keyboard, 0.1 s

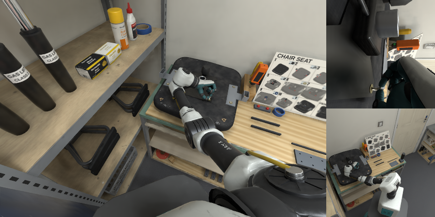R 269 564 530, 52 71 -47, 75 -13 65, 0, tips 18 35 106, 19 55 108, 6 44 67, -10 41 60, -21 40 54. Base. Head -20 50. Camera 677, 0 78 63, 100 0 0

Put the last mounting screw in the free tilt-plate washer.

> f1 x1
